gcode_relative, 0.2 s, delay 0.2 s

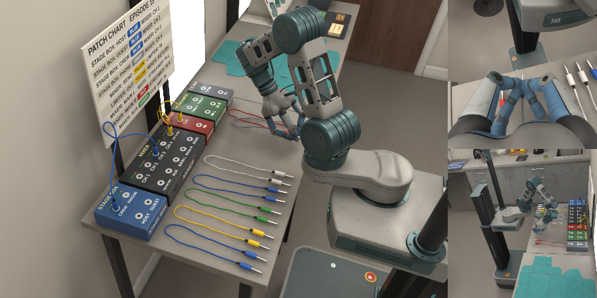R 332 -150 914, -61 14 -78, 70 54 -46, 7, tips 0 -12 153, 8 0 152, 0 14 156, -14 0 155. Base. Camera 215 845 1758, 24 -69 -68, -94 -35 2

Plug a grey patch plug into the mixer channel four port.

G91 G1 X14.5 Y6.9 Z16.4 A-3.2 B-4.9 C1.4 S0.0
